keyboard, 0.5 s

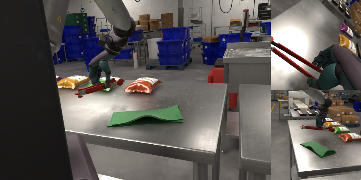R -146 205 832, 0 100 1, -90 0 44, 29, tips 15 21 125, 21 64 126, 3 66 126, -12 74 122, -28 89 109. Camera 297, -2 27 96, 100 7 0

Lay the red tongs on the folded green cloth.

> d53 r2 s42 e20 x14 index 0 2 1 little 0 2 -1
